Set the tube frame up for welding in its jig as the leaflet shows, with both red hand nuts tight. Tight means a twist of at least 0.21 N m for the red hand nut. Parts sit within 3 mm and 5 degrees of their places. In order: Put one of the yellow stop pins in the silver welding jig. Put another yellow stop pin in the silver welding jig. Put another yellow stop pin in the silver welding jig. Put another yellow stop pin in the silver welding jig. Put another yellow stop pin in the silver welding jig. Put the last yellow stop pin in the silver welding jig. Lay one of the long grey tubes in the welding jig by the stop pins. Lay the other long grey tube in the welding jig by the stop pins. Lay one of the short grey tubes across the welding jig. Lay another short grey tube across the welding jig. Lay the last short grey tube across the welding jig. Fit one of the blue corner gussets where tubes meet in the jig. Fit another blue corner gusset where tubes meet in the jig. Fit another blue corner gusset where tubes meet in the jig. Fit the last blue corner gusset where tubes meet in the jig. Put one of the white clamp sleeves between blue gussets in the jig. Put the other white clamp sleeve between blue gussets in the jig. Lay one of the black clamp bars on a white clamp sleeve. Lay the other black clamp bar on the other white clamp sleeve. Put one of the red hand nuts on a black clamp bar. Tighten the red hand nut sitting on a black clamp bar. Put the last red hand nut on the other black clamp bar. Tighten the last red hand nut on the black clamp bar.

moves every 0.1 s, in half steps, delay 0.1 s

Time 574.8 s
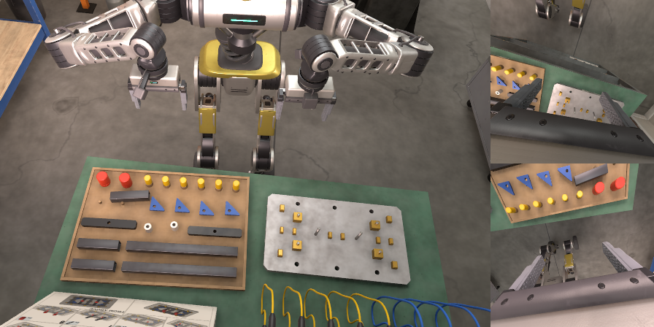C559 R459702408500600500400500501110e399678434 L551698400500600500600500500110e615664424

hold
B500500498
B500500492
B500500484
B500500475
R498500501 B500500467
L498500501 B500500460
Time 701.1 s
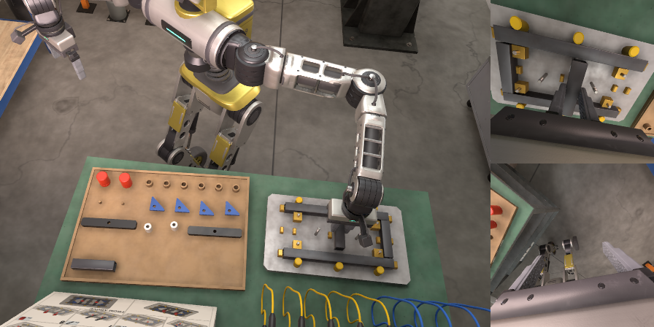C559 R388707447500600500425500566110e360684505 L581742340500600500400500510024e590681411

L500516500
L498510501500500500500
L498506501
hold
hold
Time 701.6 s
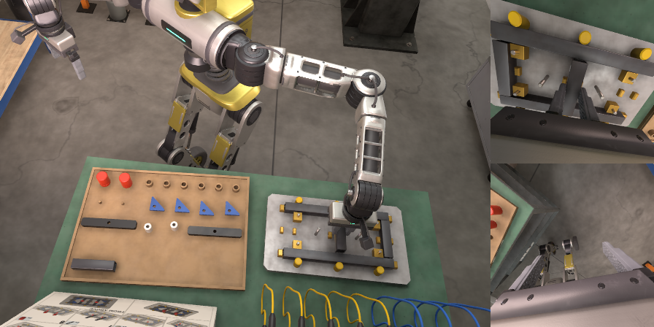C559 R388707447500600500425500566110e360684505 L581746340500600500400500509024e590681411

L499498498
hold
L500498500
L501500502506500500500
L499502504510500499500
hold
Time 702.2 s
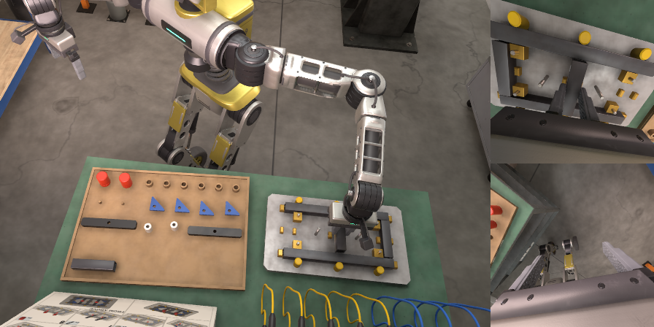C559 R388707447500600500425500566110e360684505 L581746340500600503400500509024e589681409

L500502500502500499500
L501504497
L501506497
L499504498
L500504500498500501500
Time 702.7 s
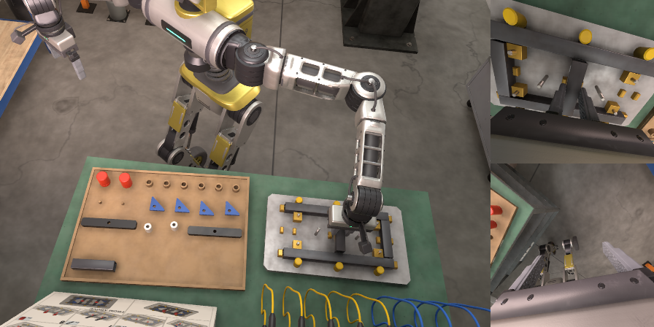C559 R388707447500600500425500566110e360684505 L581747340500600505400500509024e589681408

L501504502494500500500
L499506504490500501500
L499508504
L501510502
L500510500e499508498
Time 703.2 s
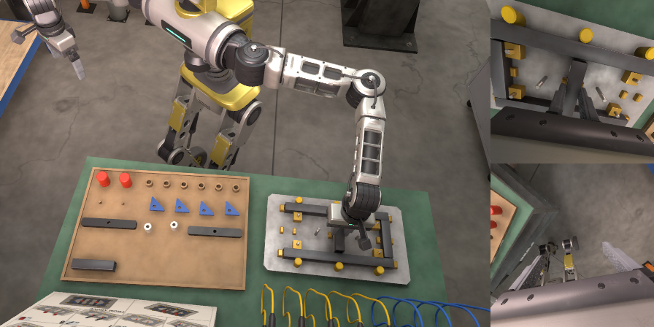C559 R388707447500600500425500566110e360684505 L581749340500600500400500509024e590681411

L500510500e499510496
L500510500
L500510500
L499510498
L499508498
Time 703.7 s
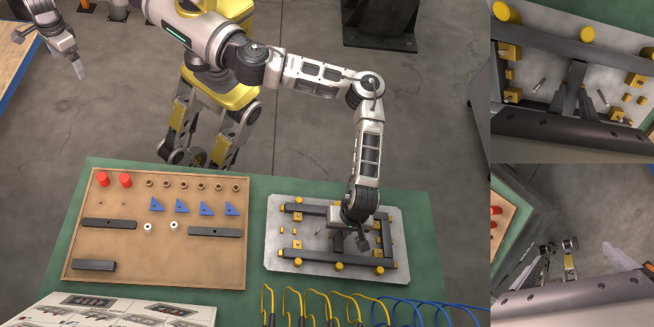C559 R388707447500600500425500566110e360684506 L581752340500600500400500509024e590683411

hold
L500502500
hold
hold
L500500500
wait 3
L500500500500500500515
L500500500500500500510
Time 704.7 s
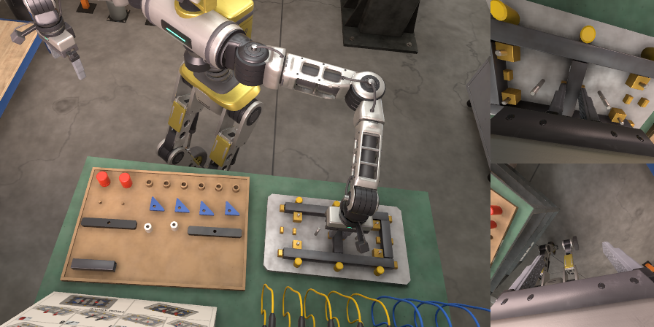C559 R388707447500600500425500566110e360684506 L581753340500600500400500509024e590683410

hold
hold
L500492500
L500474500
L489458499500504500500
